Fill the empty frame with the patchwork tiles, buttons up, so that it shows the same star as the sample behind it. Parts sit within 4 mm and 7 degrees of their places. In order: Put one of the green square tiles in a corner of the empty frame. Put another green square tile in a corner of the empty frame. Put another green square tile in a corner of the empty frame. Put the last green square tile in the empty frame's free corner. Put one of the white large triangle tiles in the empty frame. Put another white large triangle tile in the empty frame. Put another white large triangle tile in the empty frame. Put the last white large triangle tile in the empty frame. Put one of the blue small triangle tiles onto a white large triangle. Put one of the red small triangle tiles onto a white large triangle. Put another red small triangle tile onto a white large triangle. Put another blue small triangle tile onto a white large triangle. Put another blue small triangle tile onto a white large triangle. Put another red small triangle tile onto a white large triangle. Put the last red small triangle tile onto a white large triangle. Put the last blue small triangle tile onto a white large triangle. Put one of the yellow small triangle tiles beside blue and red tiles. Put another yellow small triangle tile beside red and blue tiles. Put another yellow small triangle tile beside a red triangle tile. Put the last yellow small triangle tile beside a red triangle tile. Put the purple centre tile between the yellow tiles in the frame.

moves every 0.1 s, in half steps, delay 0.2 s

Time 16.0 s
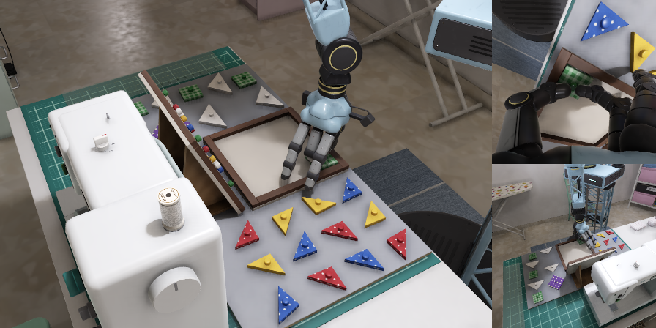C544 R546706469496600494442492419006t500483658i530608669m500512660r470608669e517527475

R500516500
hold
hold
R500512500t500501500m500498500
R500510500t500501500m500499500
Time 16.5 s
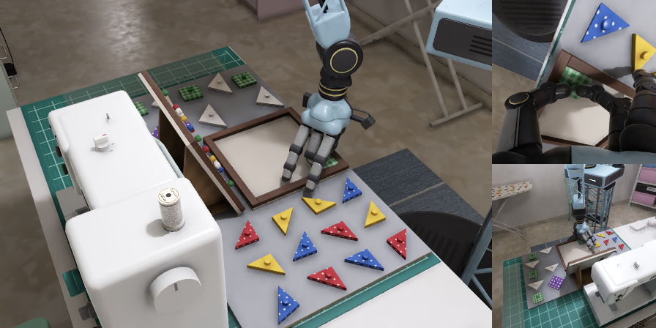C544 R547707469496600494442492419006t500483658i530608669m500512660r470608669e517528475

R500508500t500499500m500501500
R500504500
R500496500t500498500m500502500
R499488504t500496500i500505497m500505500r500505497
R492484518t500494500i500511493m500508500r500511493
R479486537500498500500i500512492r500512492
